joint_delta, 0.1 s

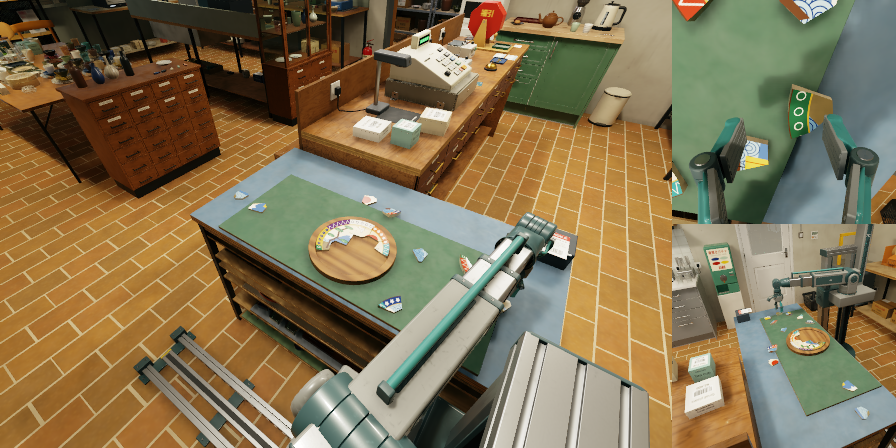R joints 101 90 71 71 0 -91 -32, -66 -590 872, 1 0 -100, -94 -35 -1, 64. Torso joints 605. Base. Camera 4 103 1601, 43 -60 -68, -81 -59 0

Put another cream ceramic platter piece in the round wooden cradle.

R523487503503496518484501 B500500500
